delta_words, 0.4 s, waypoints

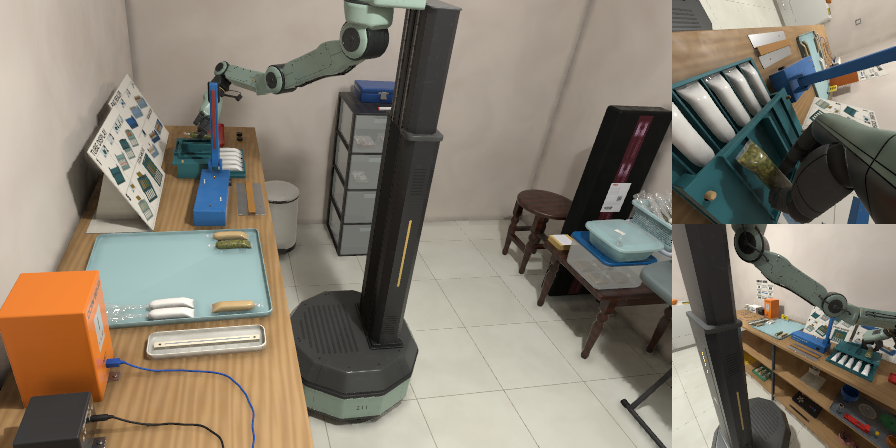R -481 723 1914, -53 85 0, 18 11 -98, 8, tips 20 37 148, 21 75 149, 8 54 76, -13 52 67. Base. Camera 836, 5 50 87, 100 -9 0

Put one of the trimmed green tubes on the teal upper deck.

R down 4 away 2 tipaway 0 close 8t501511497i501489497m500500501r500499500 B500500500
